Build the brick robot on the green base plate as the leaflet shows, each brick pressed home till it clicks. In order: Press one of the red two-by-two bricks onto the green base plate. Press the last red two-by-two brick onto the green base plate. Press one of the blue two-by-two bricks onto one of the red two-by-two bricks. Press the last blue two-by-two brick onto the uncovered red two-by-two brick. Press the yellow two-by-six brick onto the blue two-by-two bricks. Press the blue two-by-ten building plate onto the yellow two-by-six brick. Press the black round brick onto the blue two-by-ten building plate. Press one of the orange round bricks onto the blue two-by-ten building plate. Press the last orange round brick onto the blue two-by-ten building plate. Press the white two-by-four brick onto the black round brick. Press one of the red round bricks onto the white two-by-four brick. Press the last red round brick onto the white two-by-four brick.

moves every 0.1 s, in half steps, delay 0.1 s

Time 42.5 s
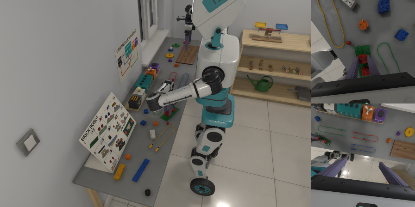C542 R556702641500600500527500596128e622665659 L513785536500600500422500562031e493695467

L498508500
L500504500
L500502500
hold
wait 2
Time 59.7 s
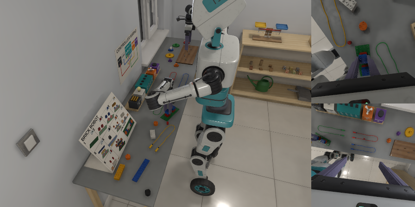C542 R556702641500600500527500596128e623665659 L513780536500600500422500562031e492692467

L496506498
L498504498
hold
hold
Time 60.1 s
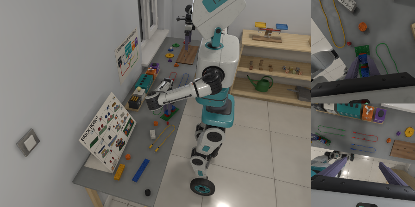C542 R556702641500600500527500596128e623665659 L513781535500600500422500562031e492692466

hold
hold
hold
L502502502
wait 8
L502500502
hold
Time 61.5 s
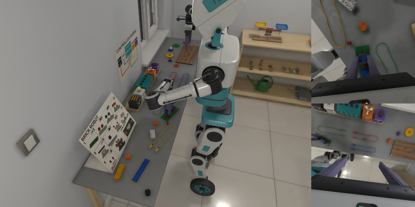C542 R556702641500600500527500596128e623665659 L513781536500600500422500562031e492692467

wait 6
L500502500
hold
hold
L500500500
hold
hold
L500502500
L500508500
L500514500
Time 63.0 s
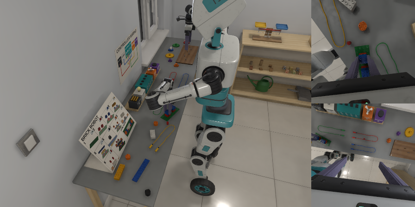C542 R556702641500600500527500596128e623665659 L513781536500600500422500562031e492692467

L500516500
L500516500
L500516500
L500518500
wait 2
